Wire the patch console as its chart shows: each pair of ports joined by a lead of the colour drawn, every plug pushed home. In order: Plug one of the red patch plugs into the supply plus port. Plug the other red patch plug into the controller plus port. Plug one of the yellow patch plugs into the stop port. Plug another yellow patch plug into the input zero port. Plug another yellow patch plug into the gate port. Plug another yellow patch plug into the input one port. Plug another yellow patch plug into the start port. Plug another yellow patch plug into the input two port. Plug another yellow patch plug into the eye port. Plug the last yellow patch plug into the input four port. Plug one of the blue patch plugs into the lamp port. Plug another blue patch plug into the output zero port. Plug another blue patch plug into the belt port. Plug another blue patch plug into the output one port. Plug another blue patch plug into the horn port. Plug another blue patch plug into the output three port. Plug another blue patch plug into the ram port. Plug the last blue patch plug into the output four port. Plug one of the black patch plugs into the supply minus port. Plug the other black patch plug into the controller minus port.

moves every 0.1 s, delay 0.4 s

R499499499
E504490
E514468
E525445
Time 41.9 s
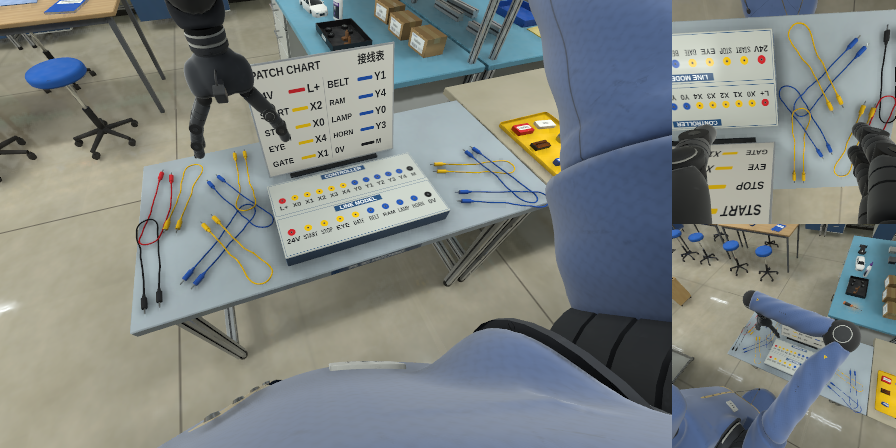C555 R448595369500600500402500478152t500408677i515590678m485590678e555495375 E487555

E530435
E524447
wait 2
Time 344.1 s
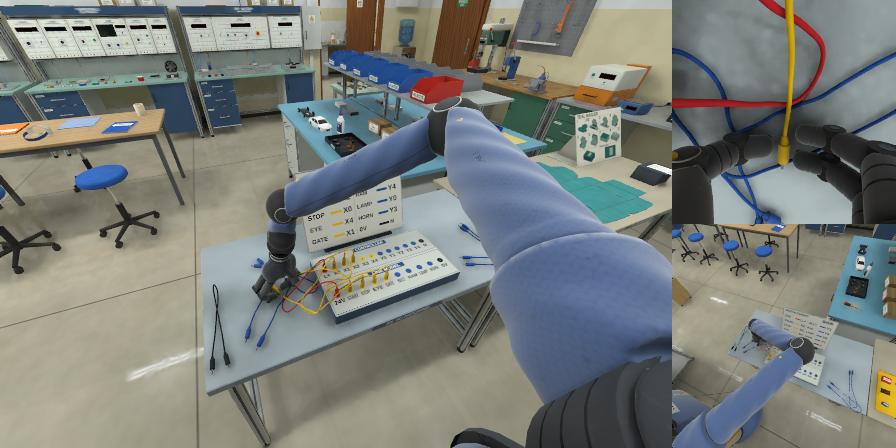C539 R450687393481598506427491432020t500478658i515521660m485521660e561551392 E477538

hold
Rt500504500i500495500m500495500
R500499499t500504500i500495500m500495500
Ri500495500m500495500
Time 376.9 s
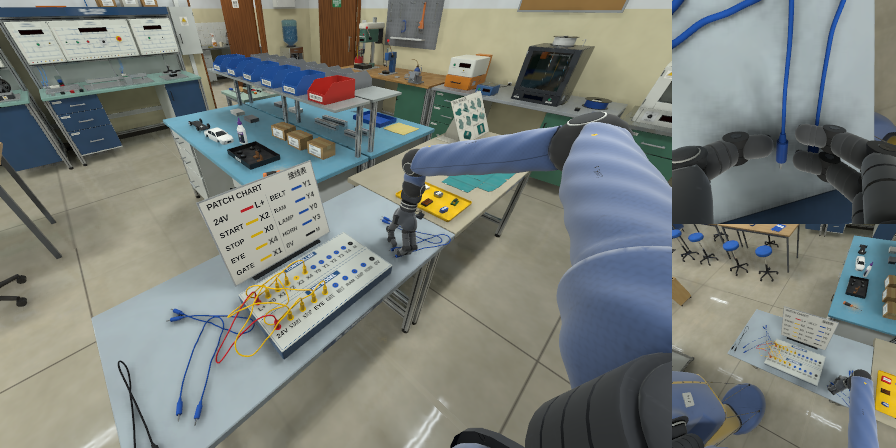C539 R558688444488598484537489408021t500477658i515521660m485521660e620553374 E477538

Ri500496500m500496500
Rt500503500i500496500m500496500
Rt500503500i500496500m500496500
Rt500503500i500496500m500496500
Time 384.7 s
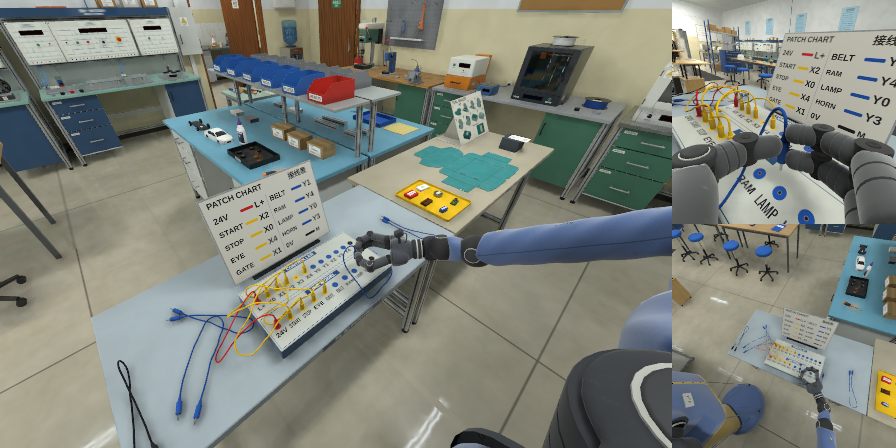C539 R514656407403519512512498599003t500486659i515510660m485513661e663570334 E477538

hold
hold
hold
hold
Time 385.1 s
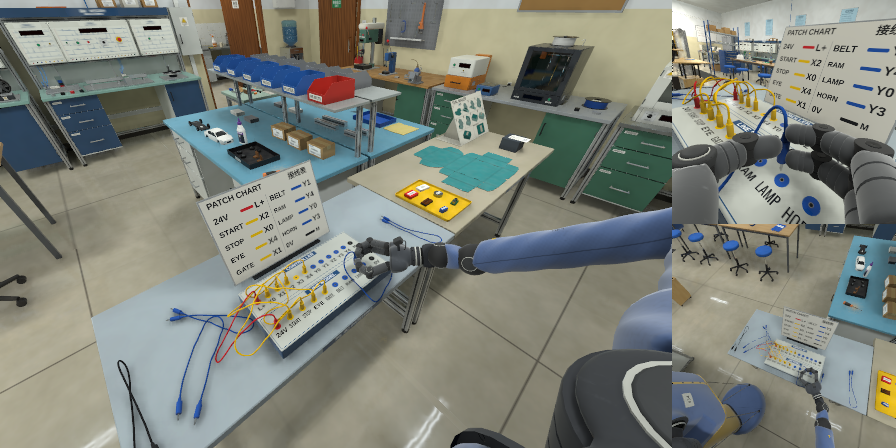C539 R514663406403518513513497599003t500486659i515511660m485513661e661572336 E477538

hold
R499498499
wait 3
R499500499500500501500
R499502499500500503500
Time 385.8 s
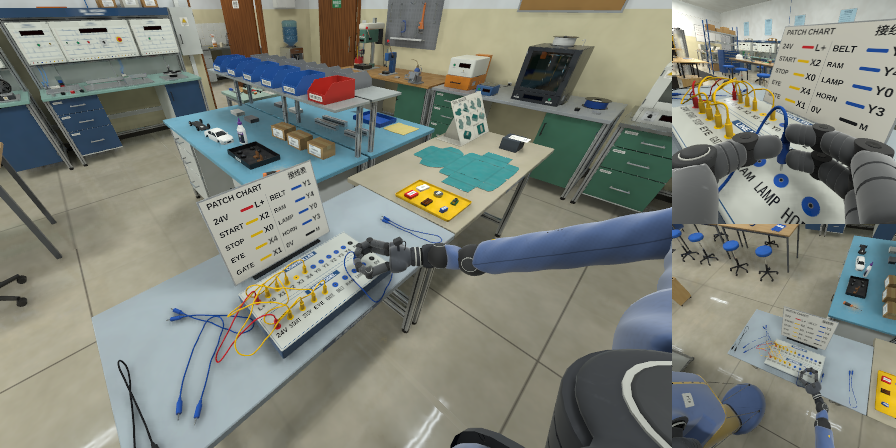C539 R514663407403518514513497599003t500486659i515511660m485513661e661572336 E477538

R499504500500500503500
R500504500501500503500
R500504499
R499504499500500501500
R499504499500500501500
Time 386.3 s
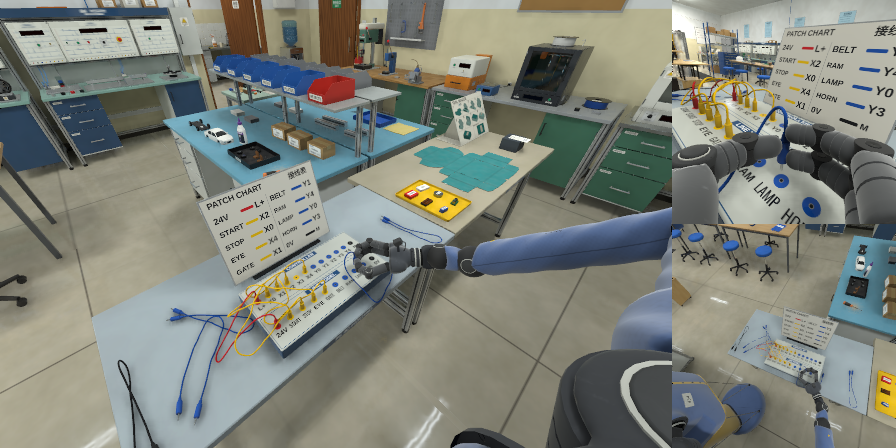C539 R514663407402517514513497599003t500486659i515511660m485513661e661573337 E477538

R500504499
R500503499
R500502499
R500502498
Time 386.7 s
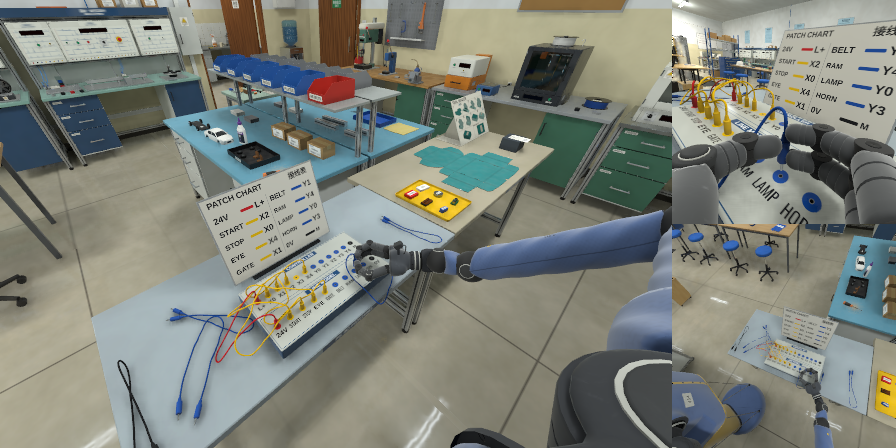C539 R514665407402514513513497599003t500486659i515511660m485513661e659575339 E477538

R499501498
R499501499
R500501499
hold
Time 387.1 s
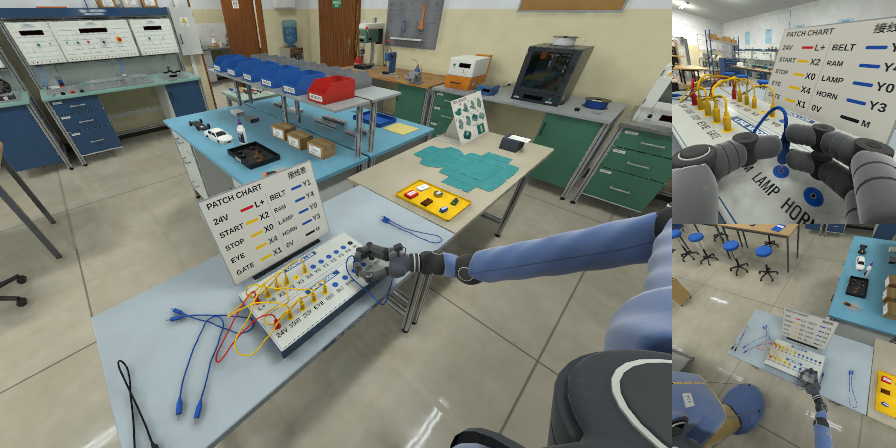C539 R514667407402513513513497599003t500486659i515511660m485513661e658577339 E477538

hold
hold
R500500498
R500502498
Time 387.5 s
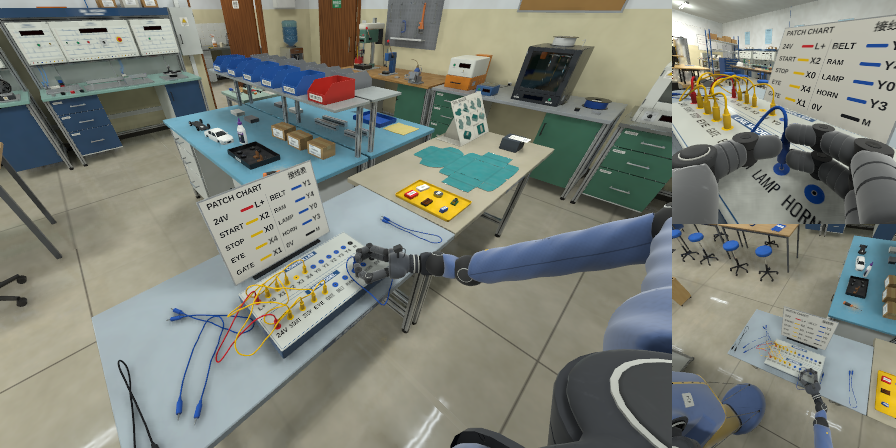C539 R514669407402513513513497599003t500486659i515511660m485513661e658577340 E477538

R501504498e496500505
R501506498e496501505
R500506498
R500507498
R500507498
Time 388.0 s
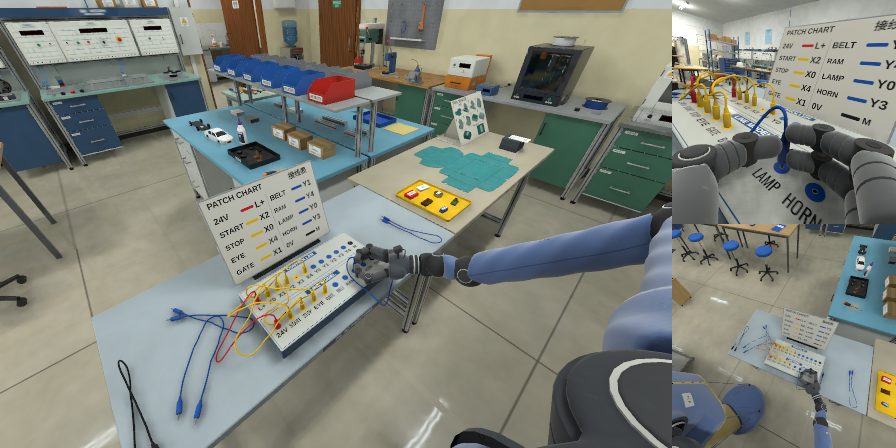C539 R514669407402513513513497599003t500486659i515511660m485513661e658577340 E477538

R500506498
R501507498
hold
R500499499500500500500
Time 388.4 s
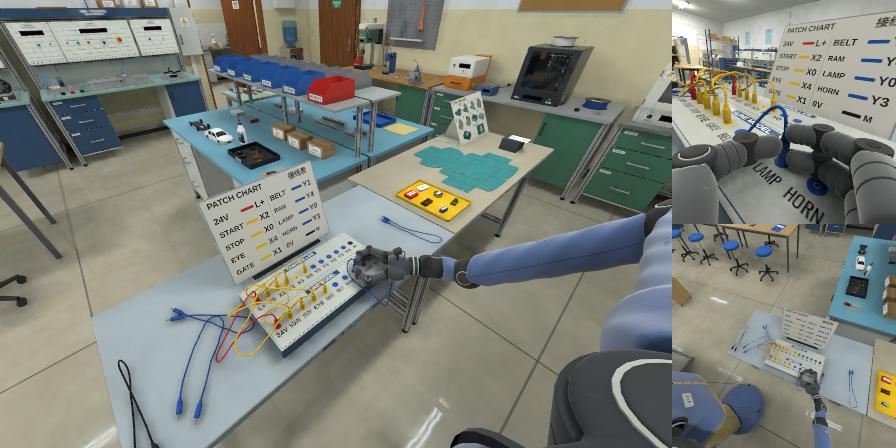C539 R514671407402513513513497599003t500486659i515511660m485513661e656578342 E477538

R500498499500500499500
hold
R500499498500500500500
hold
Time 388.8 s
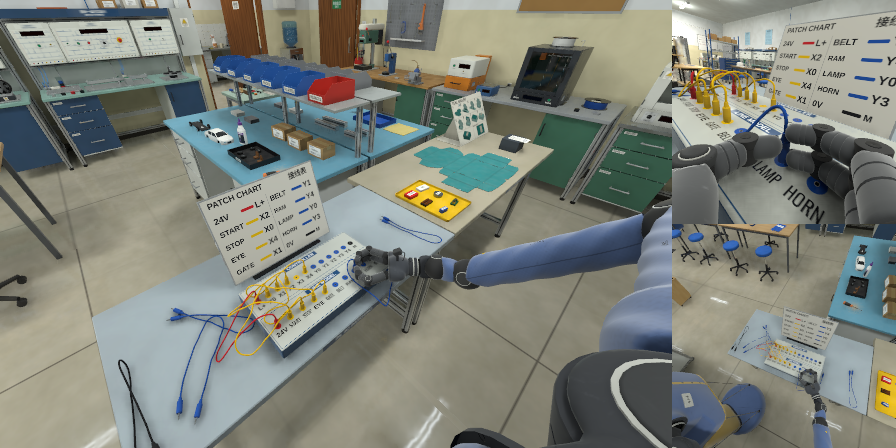C539 R514672407402512513513496599003t500486659i515511660m485513661e656578342 E477538

hold
R500498499
hold
hold
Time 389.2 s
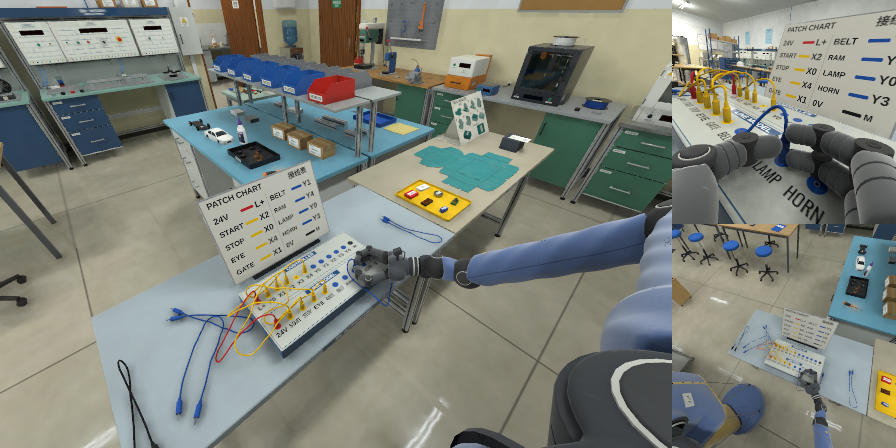C539 R514671407402513513513497599003t500486659i515511660m485513661e656578341 E477538

hold
Rt500515491i500489494
Rt500511492i500492495m500488493
Rt500502497i500500498m500497497
Rt500493501i500508500m500506499
Rt500491501i500511500m500508499
Rt500490502i500510501m500508500
Rt500496499
Rt500499499i500501500m500501500
hold
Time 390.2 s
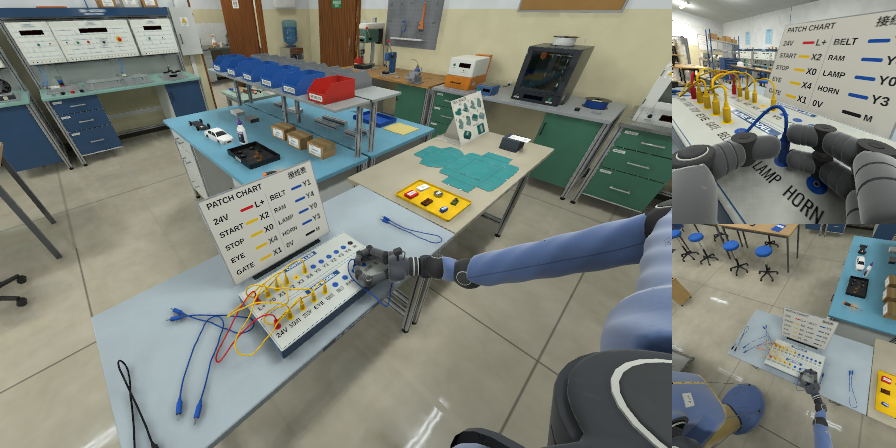C539 R514671407402513513513497599009t500484659i515514659m485515660e657578341 E477538

R502498498
R506497498
R510494497500500499500
R513491497
R517484497500500499500
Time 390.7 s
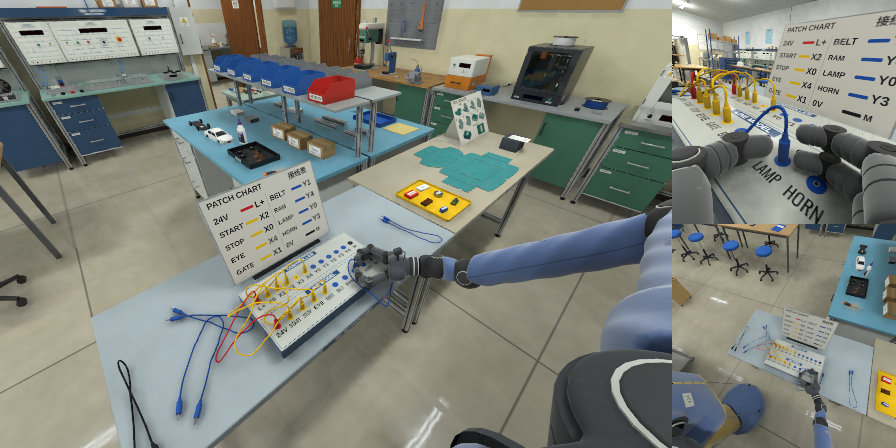C539 R514671407402513513513497599021t500477659i515521660m485521660e657578341 E477538

R520477496499500498500
R522466495499500496500
R523456495499500494500
R524447495499500493500
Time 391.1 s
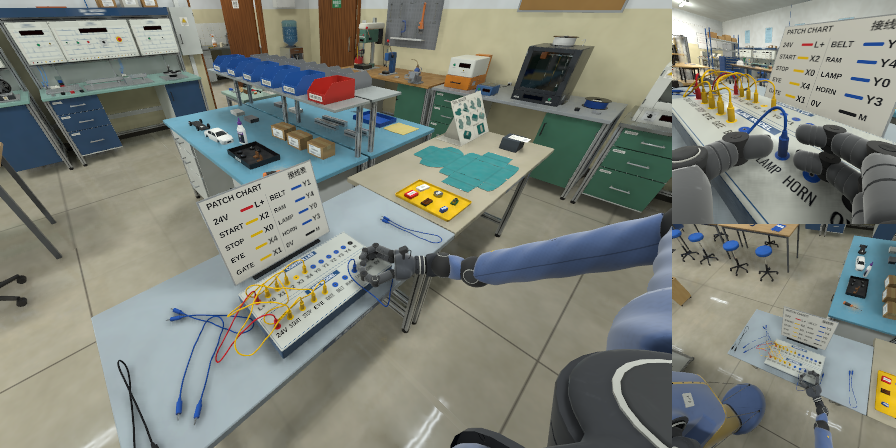C539 R519669406402514513513497599021t500477659i515521660m485521660e660576338 E477538

R524443495499499492500
R522445495499499492500
R520451496499499492500
R515463498499499494500
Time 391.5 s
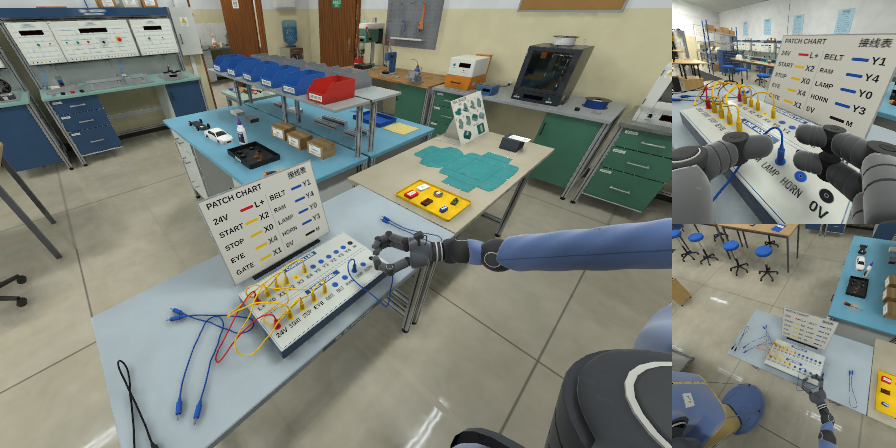C539 R529653405403521514514497599021t500477659i515521660m485521660e670567324 E477538

R509475499500499496500e505500487
R504487499
hold
hold
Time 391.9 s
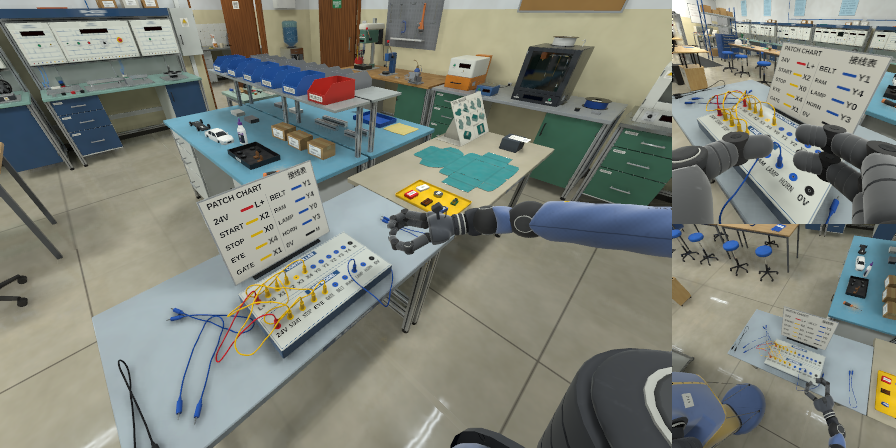C539 R538634404406530514514497599021t500477659i515521660m485521660e679559306 E477538

R499498499500500500500
hold
E504500
E523500
E550500
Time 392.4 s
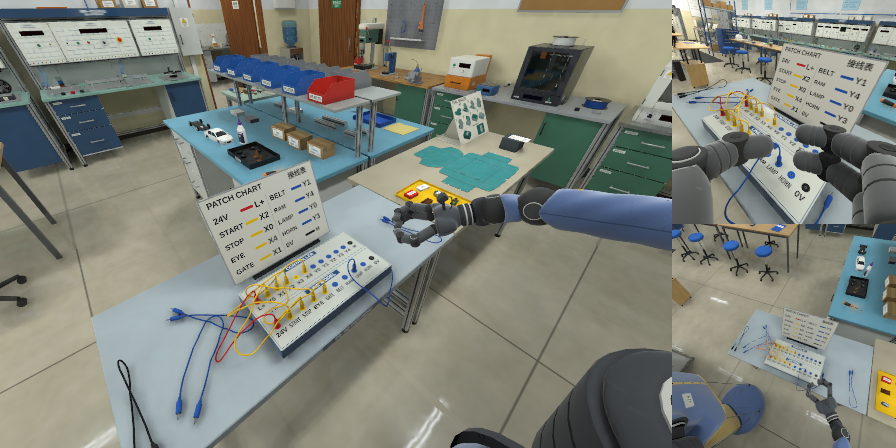C539 R541627403407534513513497599021t500477659i515521660m485521660e681559302 E477538

E572500
E576500
E557500
hold
hold
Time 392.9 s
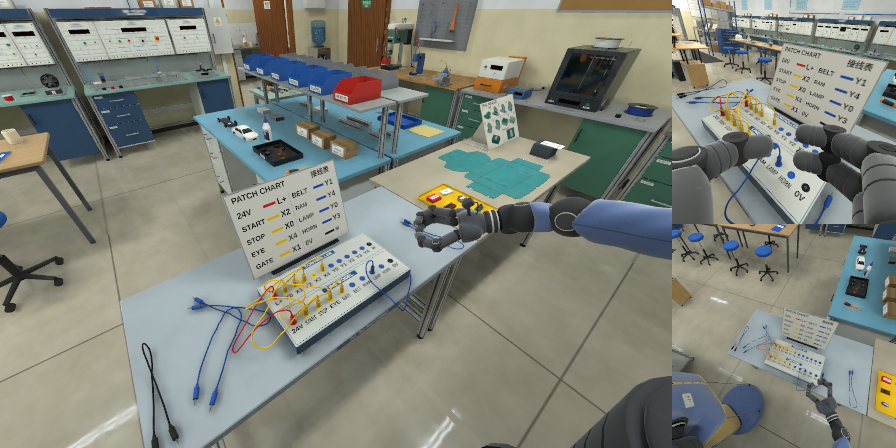C539 R563627397409534525525497597021t500477659i515521660m485521660e689559279 E484538

hold
hold
hold
hold
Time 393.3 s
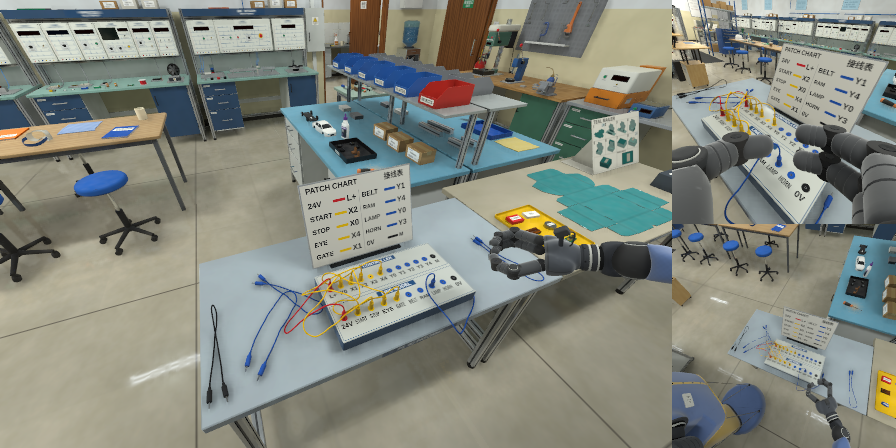C538 R600627377417534545547497588021t500477659i515521660m485521660e696559233 E498538

R500498502499497498500t500499500i500502500m500502500
R502498505498493496500t500490500i500510500m500510500
R505499511497488493500t500484504i500518507m500518507
R507499517497482490500t500482513i500522517m500522517
R508498520497478488500t500481517i500517515m500517515
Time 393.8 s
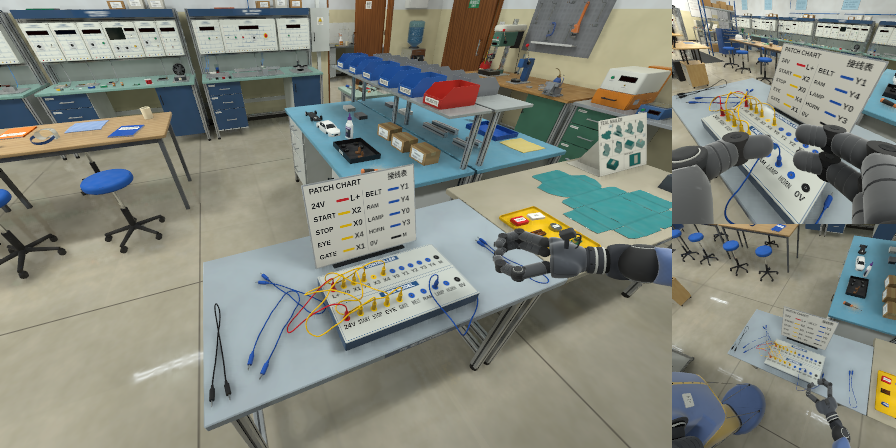C538 R602627377418534545547497588021t500477659i515521660m485521660e696559232 E498538

R508498521497477486500
R507496521498477485500i500506504m500506504e483491579
R506495519500477486500t500497501m500504502
R507493520501475484500t500499499m500503501
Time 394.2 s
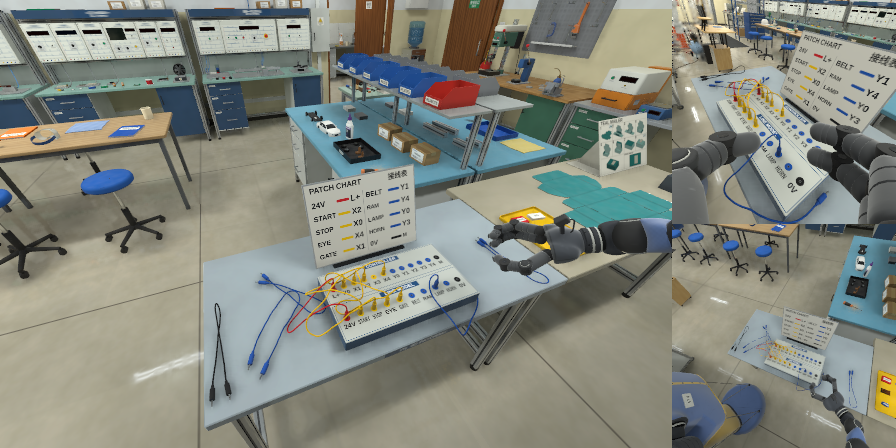C538 R604627381415543530531496595052t500463664i515538668m485538668e695559245 E498538

R506494521502476484500t500498499i500501500
R506497520502477485500t500499500
R506497516503478487500e462468567
R504498513504480488500e464462554
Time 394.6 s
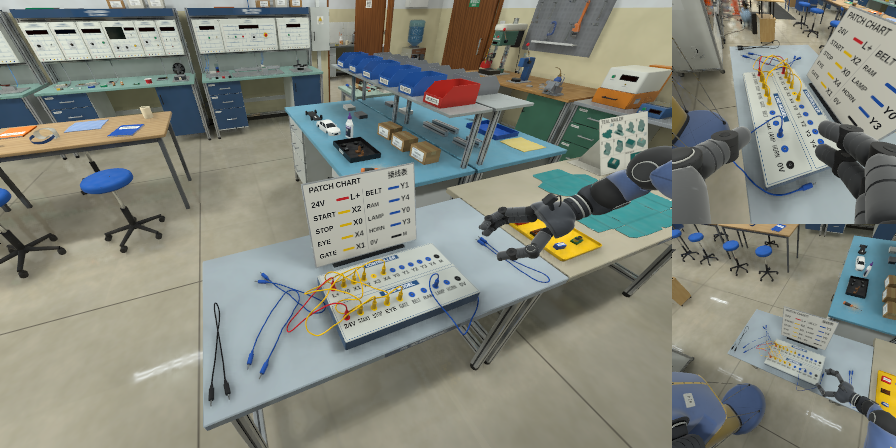C538 R609626390421561499494494600078t500449677i515550678m485550678e689556274 E498538

R504500511504482489500e465458544
R504504512506479488500e461456542
R504510513509476487500e458453540
R504515512511474486500e463462532
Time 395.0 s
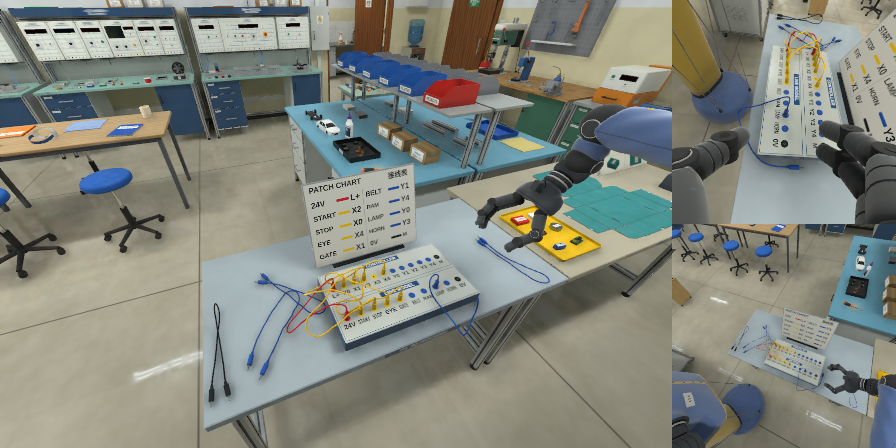C539 R613627397437575479461493592080t500448676i515550678m485550678e676545303 E498538

R503518508513473487500e474478522
R503521506514473489500e487493512
R503520506515474491500e496499504
R502521505515474493500e501501499
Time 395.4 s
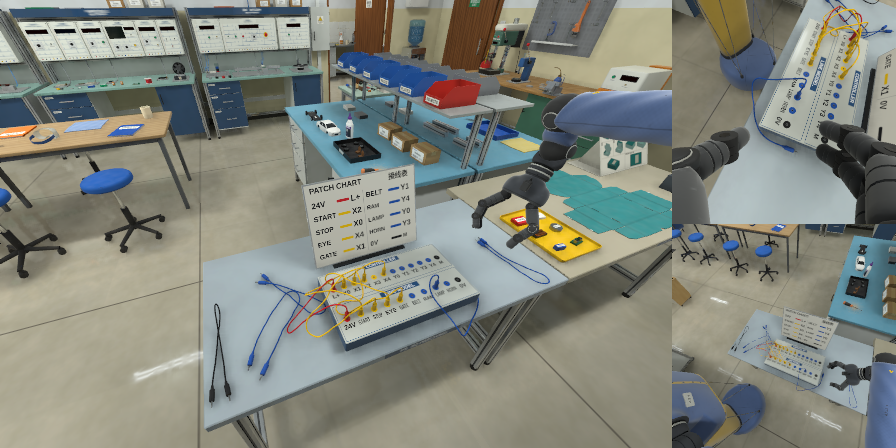C539 R615631402455584471437492577080t500448676i515550678m485550678e661526319 E498538

R501522504516474495500e511513493
R501522504517474496500e520523486
R503522504517474498500e524527481
R502522504516474500500e527534477
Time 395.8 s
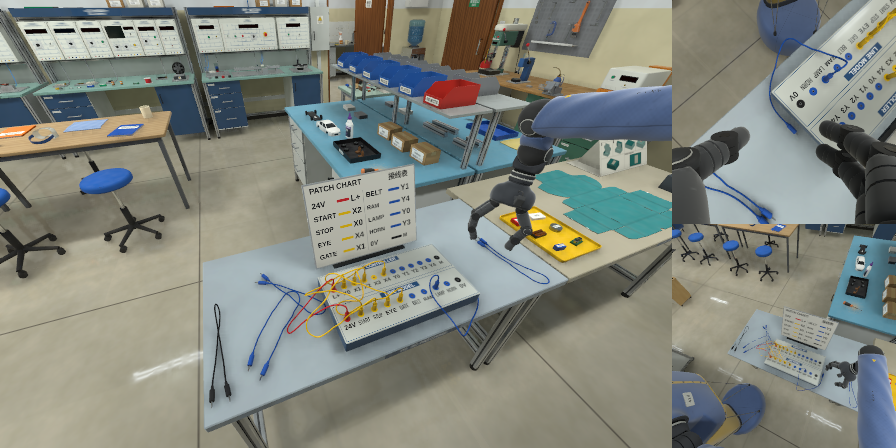C539 R618641407481596478409492540080t500448676i515550678m485550678e656519323 E498538

R502523504516475502500e528540475
R501527508514479503500e520535482
R498532512511484503500e510525492
R495535516508489503500e500520504
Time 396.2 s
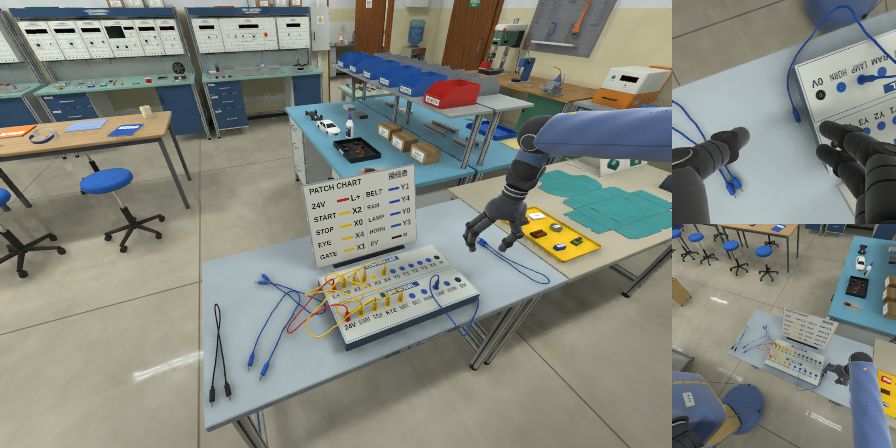C539 R619651410491599496400491499080t500448676i515550678m485550678e663526318 E498538

R494535518505494502500e494518512
R494528515e492515514
R495519510502499500500e493510511
R497509504e497508505
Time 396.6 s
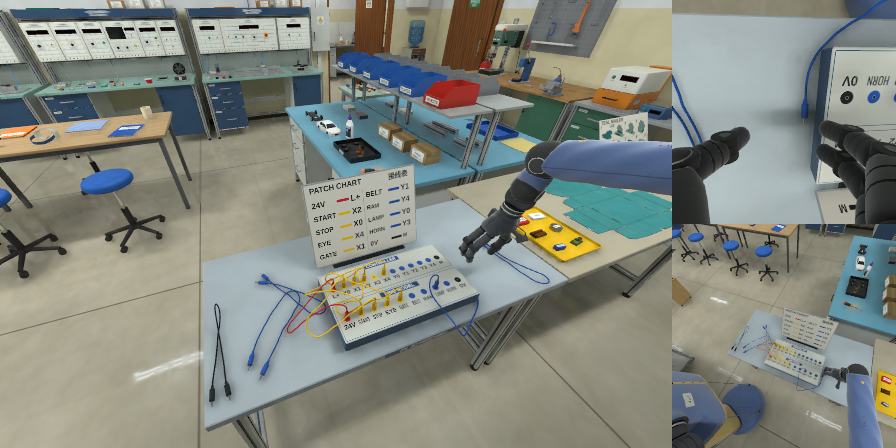C539 R619665415486599510406490468080t500448676i515550678m485550678e670539312 E498538

Re499505502
hold
hold
hold
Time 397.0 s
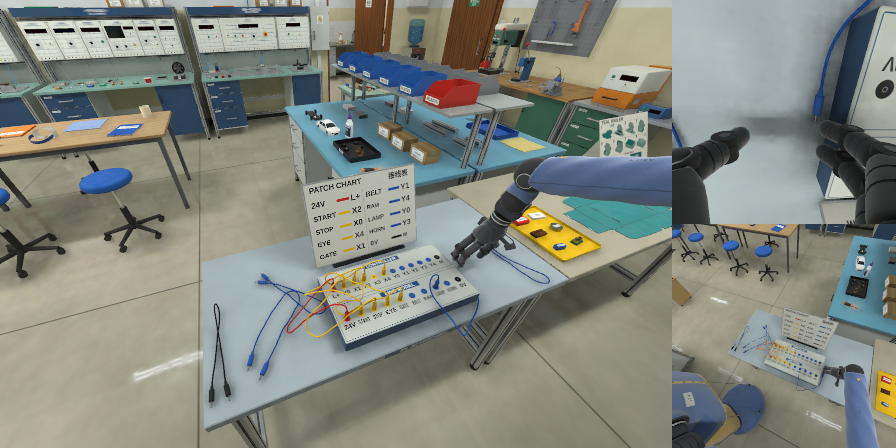C539 R617676421485598512407490464080t500448676i515550678m485550678e667544317 E498538

hold
hold
R498499500
hold
R499498499
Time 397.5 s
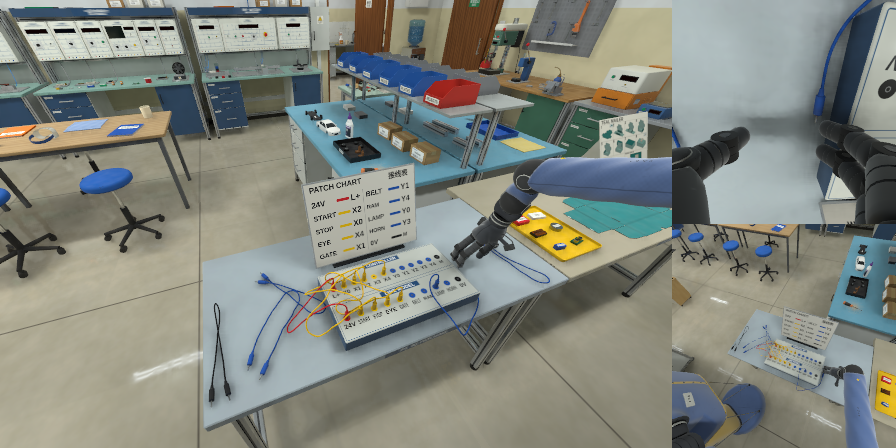C539 R617676421485598513407490464080t500448676i515550678m485550678e667544317 E498538

hold
hold
R502495495499500496500t500494500i500506500m500506500
R506491490497500492500t500486500i500514500m500514500
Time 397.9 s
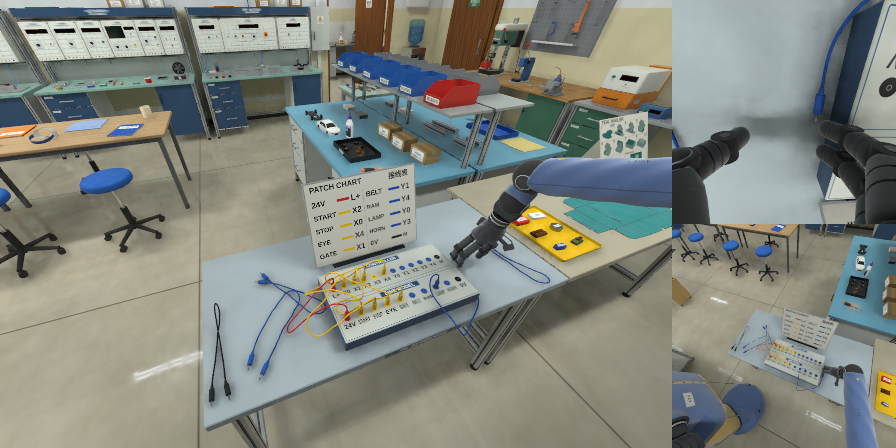C539 R617676421485598513407490464080t500448676i515550678m485550678e666545318 E498538

R509490485496500489500t500481500i500519500m500519500e496497505
R510492483496501488500e496503506
R507500487497501491500e496505506
R503509494
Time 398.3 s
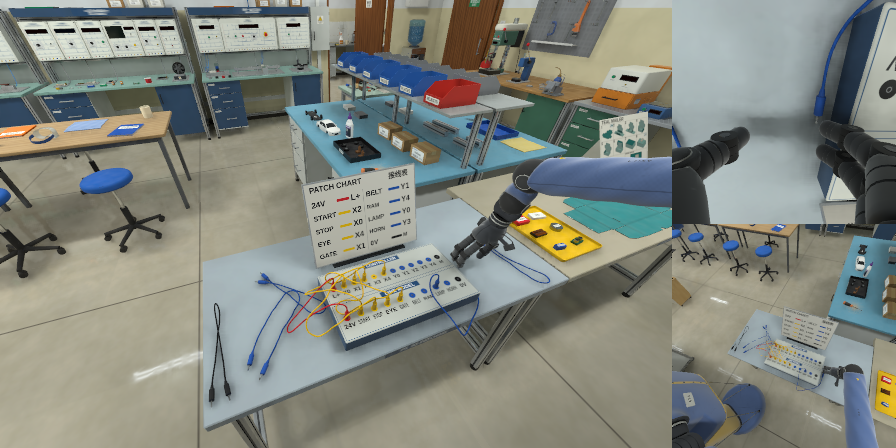C539 R618676421487598512407492464082t500447676i515551678m485551678e666544318 E498538

R501513498499500498500
R500512500i500502500m500501500
R500511500
R501510500i500504499
